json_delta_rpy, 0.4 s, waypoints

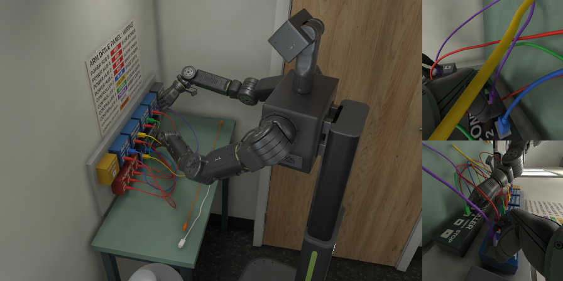R 710 -167 1045, 71 21 -67, -28 96 1, 6, tips 16 26 91, 15 51 92, 5 38 53, -9 36 47, -18 35 43. L 677 -51 926, 73 16 -67, -20 98 1, 6, tips 16 -26 91, 15 -51 92, 6 -38 52, -9 -36 47, -19 -35 43. Base. Camera -176 1048 1975, 37 -71 -60, -89 -46 0

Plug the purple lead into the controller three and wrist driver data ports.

{"right": {"position": {"x": 11.8, "y": 3.7, "z": 0.3}, "rotation": {"roll": 0.3, "pitch": -1.2, "yaw": 0.5}, "grip": 0.00, "thumb": {"thumb_x": 2.1, "thumb_y": 23.0, "thumb_z": -14.1}, "index": {"index_x": 4.8, "index_y": -22.0, "index_z": -16.0}, "middle": {"middle_x": 0.0, "middle_y": 0.0, "middle_z": 0.1}, "ring": {"ring_x": 0.2, "ring_y": 0.0, "ring_z": 0.4}, "little": {"little_x": 0.3, "little_y": 0.0, "little_z": 0.1}}, "left": {"position": {"x": 13.0, "y": 5.6, "z": 0.3}, "rotation": {"roll": 0.1, "pitch": -0.6, "yaw": -0.7}, "grip": 0.00, "thumb": {"thumb_x": 1.7, "thumb_y": -23.8, "thumb_z": -15.9}, "index": {"index_x": 5.3, "index_y": 21.2, "index_z": -16.0}, "middle": {"middle_x": 0.0, "middle_y": 0.2, "middle_z": 0.2}, "ring": {"ring_x": 0.3, "ring_y": 0.2, "ring_z": 0.1}, "little": {"little_x": 1.1, "little_y": 0.6, "little_z": 0.0}}, "base": {"forward": -0.2, "left": 0.0, "turn_left": 0.0}}
